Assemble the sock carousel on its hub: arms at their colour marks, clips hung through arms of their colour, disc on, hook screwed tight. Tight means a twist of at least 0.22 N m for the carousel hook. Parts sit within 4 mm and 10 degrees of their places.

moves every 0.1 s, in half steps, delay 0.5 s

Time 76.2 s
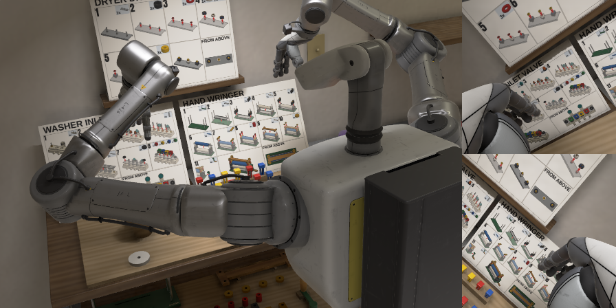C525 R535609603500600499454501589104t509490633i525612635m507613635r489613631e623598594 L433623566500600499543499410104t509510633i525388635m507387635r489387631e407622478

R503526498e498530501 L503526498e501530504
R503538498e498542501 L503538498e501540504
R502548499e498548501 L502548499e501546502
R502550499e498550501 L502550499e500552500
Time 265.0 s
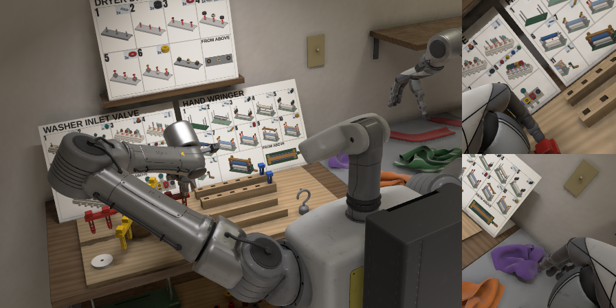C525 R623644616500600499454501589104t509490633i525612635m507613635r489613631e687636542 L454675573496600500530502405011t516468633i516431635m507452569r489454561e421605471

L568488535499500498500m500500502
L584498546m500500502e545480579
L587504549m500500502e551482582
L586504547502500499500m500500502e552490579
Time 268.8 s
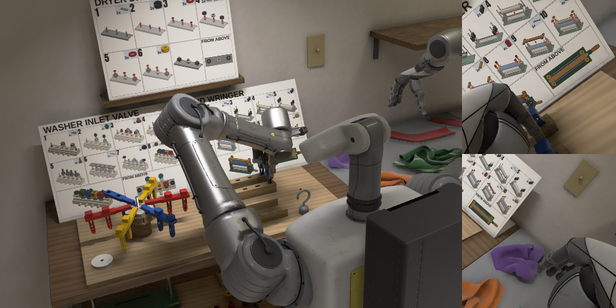C525 R623644616500600499454501589104t509490633i525612635m507613635r489613631e687636542 L517685610500600500531500405007t516466634i517433636m507453580r489457571e465608525

L462422484500510500500t503471488m500500497r500500497
L432450475500520500500t503471488m500500497r500500497e439486451
L404468469500524500500t503471488m500500497r500499497e419496442
L393474467500526500500t503471488m500500497r500499497e411508435
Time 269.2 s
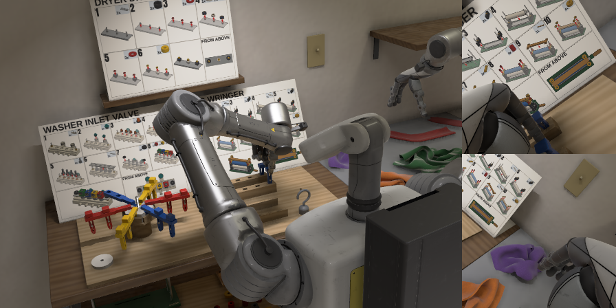C525 R623644616500600499454501589104t509490633i525612635m507613635r489613631e687636542 L517679610500600500531500405004t516464634i517436635m507453578r489456569e465604523

L392478466500526497500t503471488m500500497r500499497e412516434
L397482466500526497500t503471488m500500497r500499497e421520435
L402484465500528500500t503471488m500500497e431522438
L405486463500528500500t503471488m500499498r500499499e437524440
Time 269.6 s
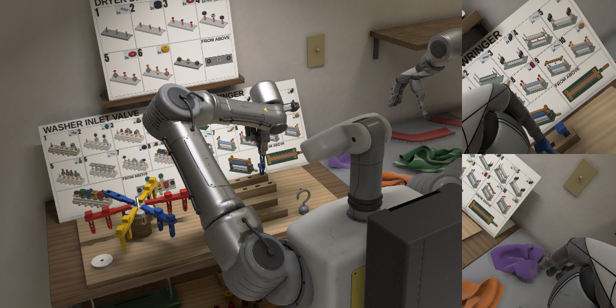C525 R623644616499600499454501589104t509490633i525612635m507613635r489613631e687636542 L509664608500600500524500403003t516464634i517436635m507452574r489456565e458598514

L403486464499526498500t503471488e444526442
L400488467499526498500t503471488e451530447
L398490471500528500500t503471488e456534453
L397490472500528500500t503471488e462536461
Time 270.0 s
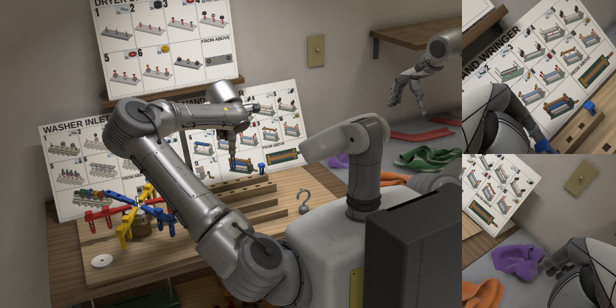C525 R623644616499600499454501589104t509490633i525612635m507613635r489613631e687636542 L487659601501600501505501400003t516464634i517436635m507452570r489455561e439601500

L397492469499528498500t503471488e466536466
L399494465499528498500t503471488e469536471
L399494465500526500500t503471488e476534479
L399494465500526500500t503471488e480534488
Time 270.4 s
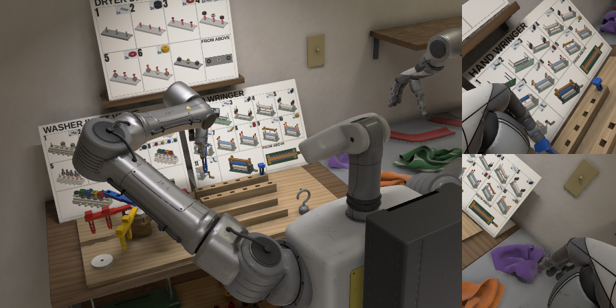C525 R623644616499600499454501589104t509490633i525612635m507613635r489613631e688636542 L466657594501600501485501401004t516464634i517436635m507451568r489454560e427606486

L399498465499528498500t503471488e485532497
L399504465499528498500t503471488e488532504
L402510465500528500500t503471488e491530515
L408512468500526500500t503471488
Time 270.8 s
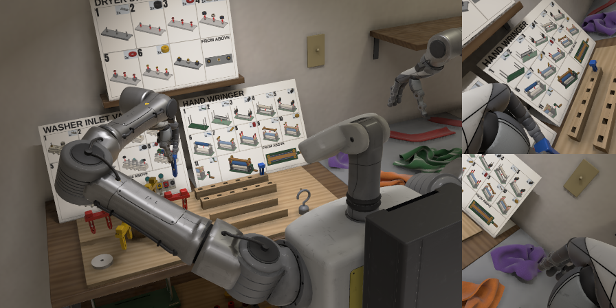C525 R623644616499600499454501589104t509490633i525612635m507613635r489613631e688636542 L444655588502600501464502407004t516464634i517436635m507451568r489454560e418613478

L427514476498520501500t503471488
L451514483497514500500t503471488
L475510491t503471488
L492502496498502501500t503471488
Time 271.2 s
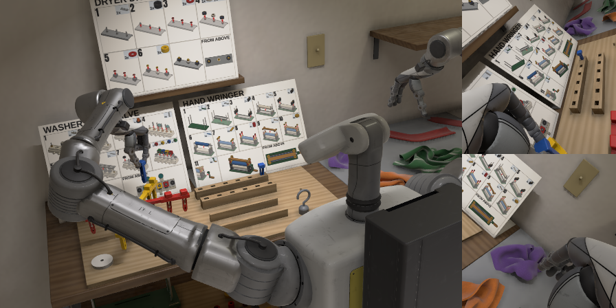C525 R623644616499600499454501589104t509490633i525612635m507613635r489613631e688636542 L422655582504600501446503416004t516464634i517436635m507451568r489454560e414620475

Lt503471488
Lt503471488
L500500497t503471488
Lt503471488
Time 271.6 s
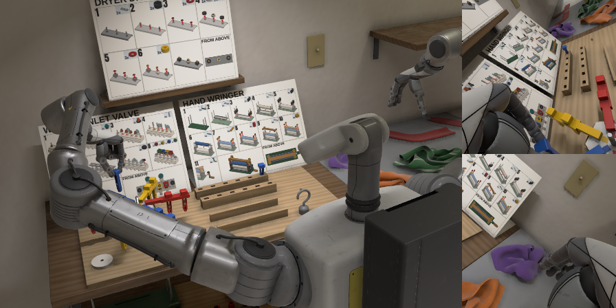C525 R623644616500600499454501589104t509490633i525612635m507613635r489613631e688636542 L406658576505600500434503425004t516464634i517436635m507451568r489454560e413626478

L500502497t503471488
L500504500500498500500t503471488
L500508500t503471488
L500510497500498500500t503471488
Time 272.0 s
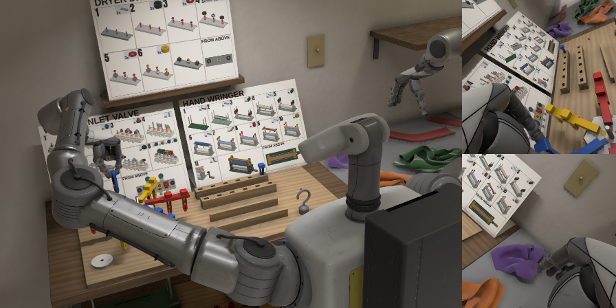C525 R623644616500600499454501589104t509490633i525612635m507613635r489613631e688636542 L405659576504600500433503426004t516464634i517436635m507451568r489454560e414626479

L502510496t503471488
L502510496t503471488
L500510497t503471488
L500510497t503471488
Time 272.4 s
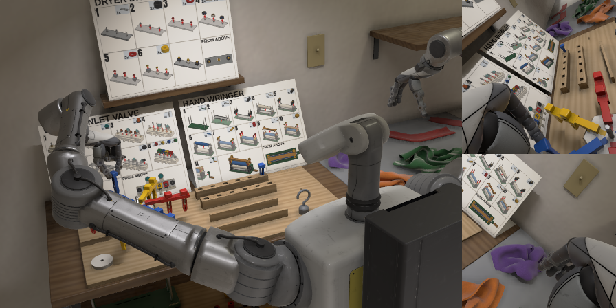C525 R623644616500600499454501589104t509490633i525612635m507613635r489613631e687636542 L405659576504600499434502425004t516464634i517436635m507451568r489454560e413626479

L500510497t503471488
Lt503471488
Lt503471488
Lt503471488
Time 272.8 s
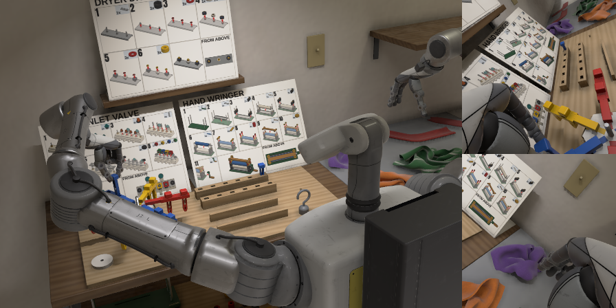C525 R623644616500600499454501589104t509490633i525612635m507613635r489613631e687636542 L405662576504600499434502425004t516464634i517436635m507451568r489454560e413627478

Lt503471488
Lt503471488
Lt503471488
L502498499t503471488
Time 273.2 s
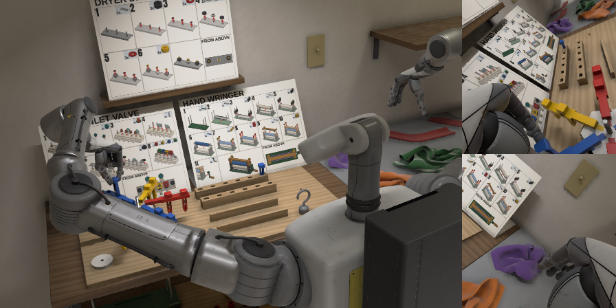C525 R623644616500600499454501589104t509490633i525612635m507613635r489613631e688636542 L405664576504600499434502425004t516464634i517436635m507451568r489454560e412628478

Lt503471488
Lt503471488
Lt503471488
Lt503471488
L502500496t503471488
L501520494t503471488
L502542493t503471488e495510494
L501548494t503471488
L501536494t503471488
L502524496t503471488
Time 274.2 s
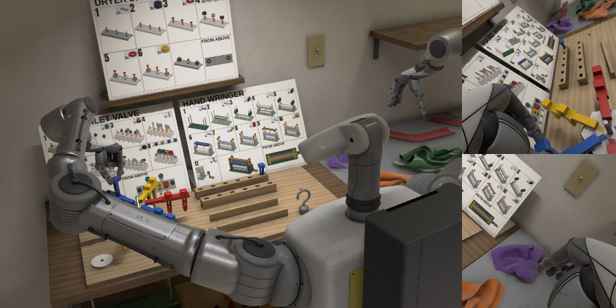C525 R623644616500600499454501589104t509490633i525612635m507613635r489613631e688636542 L406664577504600499434502425004t516464634i517436635m507451568r489454560e412628478

L503514498t502475490i504523490
L502506499t501489497i502510497
Lt500501500i500499500
hold
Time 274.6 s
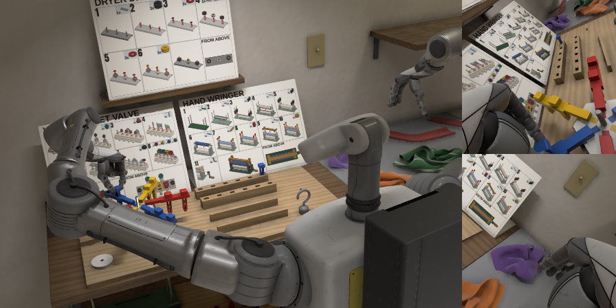C525 R623644616500600499454501589104t509490633i525612635m507613635r489613631e688636542 L406672576504600499434502425004t516464634i517436635m507451568r489454560e411630476

hold
Lt500500499i500500499
Lt500502500i500498500
Lt499504500i499496500
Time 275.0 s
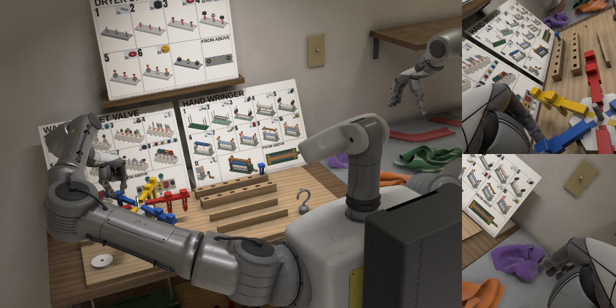C525 R623644616500600499454501589104t509490633i525612635m507613635r489613631e688636542 L406675576504600499434502425005t516464634i517435635m507451568r489454560e411632475

L500496497i500496500
L502478499i500498500m500502503r500501504
L503454500m500501504r500501506
L514430504501496502500i500499500m499500506r500501506
L526412510501492502500m499500505r500501506e516462513
L544418521500486500500m500500503r500501505e520458512
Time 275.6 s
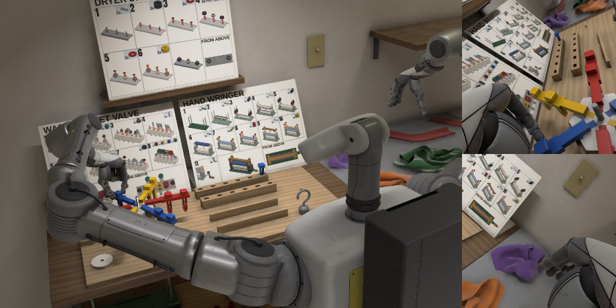C525 R623644616500600499454501589104t509490633i525612635m507613635r489613631e688636542 L406675576504600499434502425011t515468634i516431635m507451568r489454560e411632475

L563440532500480500500m500500502r500501503e518462514
L579466539501476502500m500500502e516468510
L592482542501476502500m500500502e517472515
L596494541501474502500m500500502e518474516
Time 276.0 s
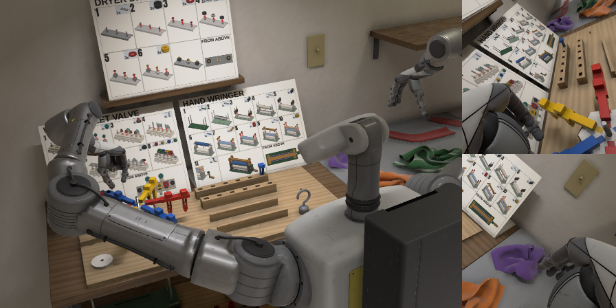C525 R623644616500600499454501589104t509490633i525612635m507613635r489613631e688636542 L408664577504600500436502423013t515470634i517429635m507452573r489455567e412629476

L597502539501474502500m500500502e520472520
L597508539501474502500m500500502e523472525
L598514540501474502500m500500502e528472536
L594520538502474499500e532474541
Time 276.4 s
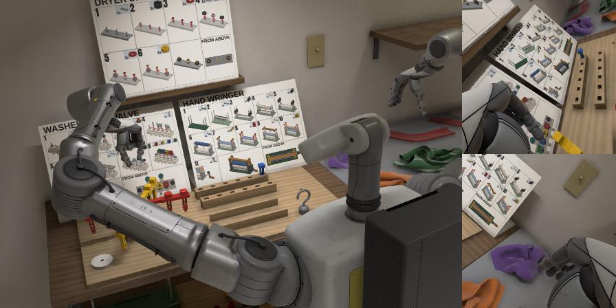C525 R623644616500600499454501589104t509490633i525612635m507613635r489613631e687636542 L422653585503600500448502414013t515470634i517428635m507453576r489456571e416620478

L590524536502474499500e536476543
L590526536501474502500e541476549
L592526537501476502500e547478557
L591530538501476502500
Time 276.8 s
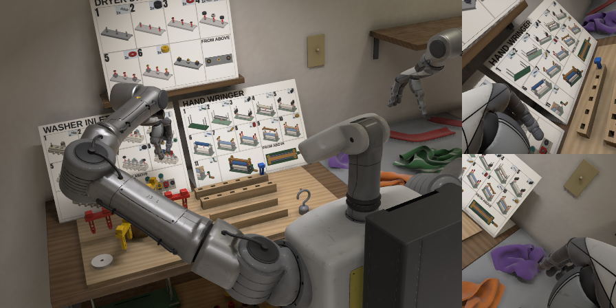C525 R623644616500600499454501589104t509490633i525612635m507613635r489613631e687636542 L443654594502600500466501406013t515470634i517428635m507453579r489456571e420613482

L588534538501474502500
L589536539501474502500
L589534542500476500500e570498572
L589532545500476500500e579500575
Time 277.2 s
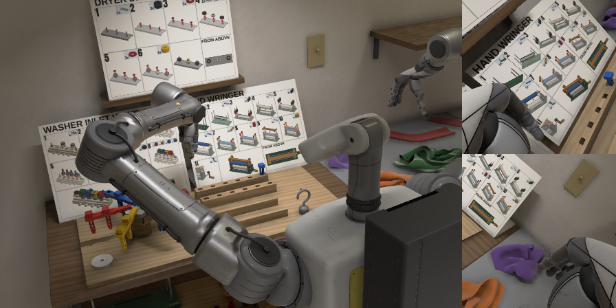C525 R623644616500600499454501589104t509490633i525612635m507613635r489613631e687636542 L463659602501600500485500401013t515470634i517428635m507453580r489456571e428607491

L590528546501474502500
L587532543501474502500
L585534540501476502500
L569528532501480502500e578518553
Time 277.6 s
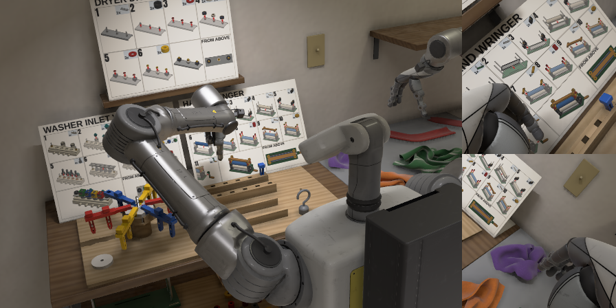C525 R623644616500600499454501589104t509490633i525612635m507613635r489613631e687636542 L483666611500600500503500400013t515470634i517428635m507453580r489456571e440605504

L550520522503486500500e560514537
L527508509502492499500
hold
hold
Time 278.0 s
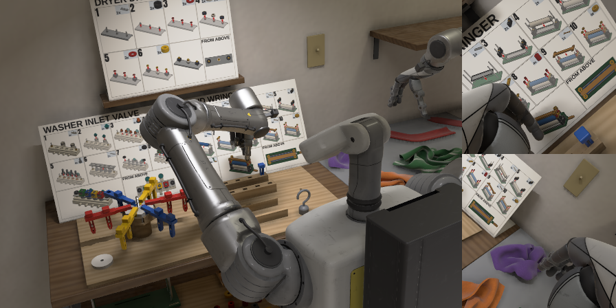C525 R623644616500600499454501589104t509490633i525612635m507613635r489613631e687636542 L502674621500600499522499402013t515470634i517428635m507453580r489456571e458606520

hold
L500514497
L502528499
L500530497
